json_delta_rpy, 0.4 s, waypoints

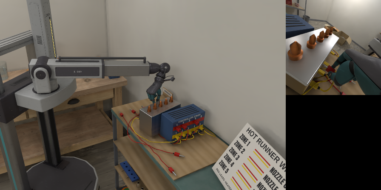R 664 283 968, 15 -9 -98, -42 -91 1, 0, tips 16 38 121, 16 62 122, 7 32 70, -8 29 64, -17 31 56. Base. Camera 1206 -1182 1884, -35 80 -48, 92 40 1

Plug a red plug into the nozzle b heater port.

{"arm": {"position": {"x": 6.6, "y": -2.8, "z": 2.1}, "rotation": {"roll": -0.1, "pitch": 0.1, "yaw": 0.2}, "thumb": {"thumb_x": 5.0, "thumb_y": 34.6, "thumb_z": -20.6}, "index": {"index_x": 8.8, "index_y": -40.9, "index_z": -22.2}, "middle": {"middle_x": 0.0, "middle_y": -0.1, "middle_z": -0.2}, "ring": {"ring_x": -0.4, "ring_y": -0.6, "ring_z": -0.7}, "little": {"little_x": 0.2, "little_y": -0.4, "little_z": 1.9}}, "base": {"forward": 0.0, "left": 0.2, "turn_left": 0.0}}
